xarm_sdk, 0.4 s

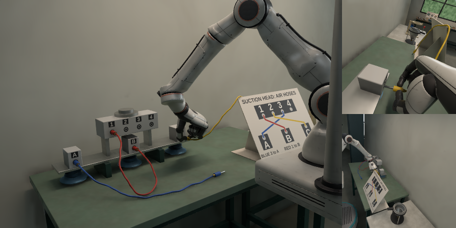R 643 139 85, 35 0 -94, 1 -100 0, 0, tips 21 50 155, 27 79 157, 9 64 89, -15 61 79, -32 60 72. Base. Camera -464 816 490, 86 -46 -21, -48 -87 -4
arm.set_servo_cartesian([642.9, 139.1, 84.6, 179.9, -20.5, 0.6])
arm.set_gripper_position(0)
arm.move_thumb(21.3, 50.5, 154.8)
arm.move_index(26.8, 79.2, 156.8)
arm.move_middle(9.4, 63.7, 88.7)
arm.move_ring(-14.8, 61.5, 79.0)
arm.move_little(-31.6, 60.1, 71.6)
base.move(0.0, 0.0, 0.0)

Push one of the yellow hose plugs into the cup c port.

arm.set_servo_cartesian([646.7, 139.1, 84.8, 180.0, -20.8, 0.6])
arm.set_gripper_position(3)
arm.move_thumb(26.8, 67.6, 146.6)
arm.move_index(29.4, 63.3, 147.8)
arm.move_middle(9.4, 63.7, 88.8)
arm.move_ring(-15.1, 61.4, 78.9)
arm.move_little(-30.6, 59.1, 72.6)
base.move(0.1, -0.1, 0.0)
